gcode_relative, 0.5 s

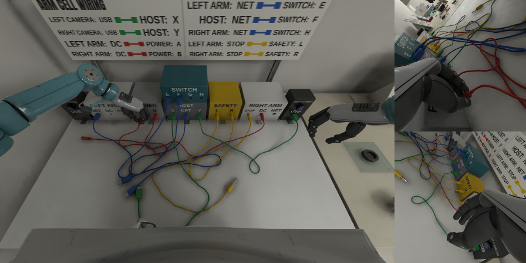R 370 -359 173, 0 0 -100, 64 77 0, 28, tips 16 25 124, 24 68 125, 7 69 125. L 524 234 52, 5 -1 -100, 2 100 -1, 8, tips 14 -34 125, 23 -56 125, 7 -56 126. Base. Head 0 55. Camera 125 0 547, 57 0 -82, 0 -100 0

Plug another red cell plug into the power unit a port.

T1 G91 G1 X0.0 Y0.0 Z0.0 A0.0 B0.0 C0.0 S27.4
T2 G91 G1 X1.8 Y0.2 Z0.1 A0.3 B0.3 C-0.1 S0.0
T2 M100 (middle) -0.3 1.1 -1.3
